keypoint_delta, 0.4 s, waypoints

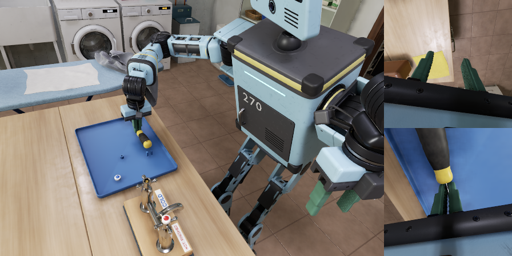R -171 683 814, 0 100 0, -86 0 -52, 5. L 270 355 252, 0 100 -2, 99 0 17, 52. Base. Camera 1563, 5 63 78, 100 -9 0

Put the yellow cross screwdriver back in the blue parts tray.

R500502500495500498504500503 L500500500500500500500500500 B500500500
